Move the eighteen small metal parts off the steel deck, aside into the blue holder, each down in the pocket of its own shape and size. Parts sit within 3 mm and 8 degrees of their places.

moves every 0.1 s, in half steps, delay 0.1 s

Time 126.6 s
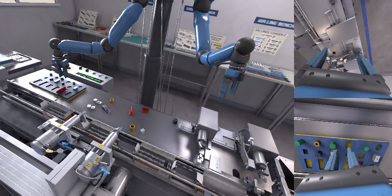C535 R363640488500600501599500485030e439579508 L611588398502598479582510556094e601568480

hold
hold
hold
hold
hold
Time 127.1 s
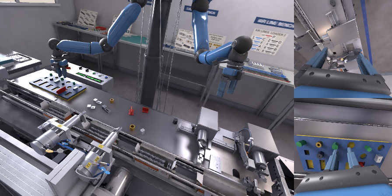C535 R362640488500600501599500485030e438579509 L610588398502598479582510556094e600568480

hold
hold
R520498485500500500514 B500500500
R549492465
R573488450
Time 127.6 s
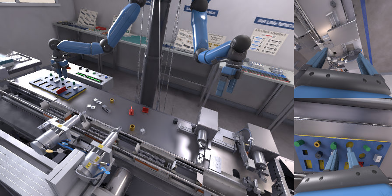C535 R364641486501600501599500485030e440580508 L609587399503598479582510556094e600568480

R585488442
R586494440500502500500 L502500501
R584498439
R584500439498504499500
R586498440
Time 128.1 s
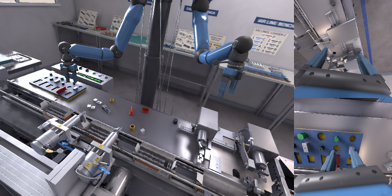C535 R387639470499600501599501484044e456588506 L610588398503598479582510556094e601568480

R589496439499502497500
R593496439499502497500
R593500441500504500500
R590502442
R586502440498502499500
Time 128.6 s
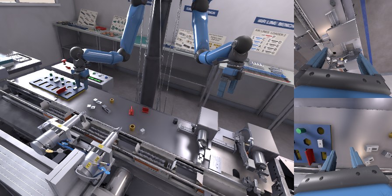C535 R412638453499600501598501481044e470592506 L610588398503598479582510556094e601569480

R585502438499502497500
R585498438499502497500
R587498438498504499500
R588498437
R589498435498502499500
